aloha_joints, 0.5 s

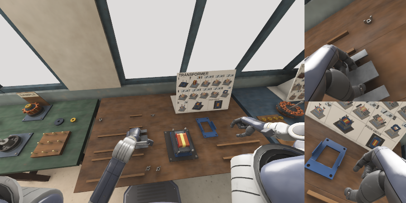R joints -59 -54 103 96 82 -77 -29, 306 -500 917, 1 19 -98, 100 -1 1, 24, tips 15 20 124, 15 74 125, 6 44 74, -10 41 66, -21 39 59. L joints -8 -16 -24 119 -19 -66 35, 350 39 826, 3 -18 -98, -100 -1 -2, 19, tips 16 -25 124, 16 -71 125, 6 -45 62, -10 -43 56, -22 -42 51. Torso joints 594. Base. Camera 109 -10 1455, 65 -7 -76, -10 -99 0
[-0.144, -0.281, -0.424, 2.069, -0.330, -1.151, 0.617, 0.19, 0.016, -0.025, 0.124, 0.016, -0.071, 0.125, 0.006, -0.045, 0.062, -0.010, -0.043, 0.056, -0.022, -0.042, 0.051, -1.031, -0.935, 1.790, 1.673, 1.432, -1.336, -0.513, 0.25, 0.015, 0.020, 0.124, 0.015, 0.074, 0.125, 0.006, 0.044, 0.074, -0.010, 0.041, 0.066, -0.021, 0.039, 0.059, 0.594, 0.000, 0.000, 0.000]

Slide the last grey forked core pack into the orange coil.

[-0.157, -0.265, -0.460, 2.083, -0.360, -1.191, 0.656, 0.04, 0.020, -0.054, 0.113, 0.020, -0.042, 0.115, 0.006, -0.045, 0.062, -0.011, -0.044, 0.055, -0.022, -0.042, 0.051, -1.031, -0.935, 1.790, 1.673, 1.432, -1.336, -0.514, 0.25, 0.016, 0.020, 0.124, 0.015, 0.074, 0.125, 0.006, 0.044, 0.074, -0.010, 0.041, 0.066, -0.021, 0.039, 0.059, 0.594, 0.000, 0.000, 0.000]
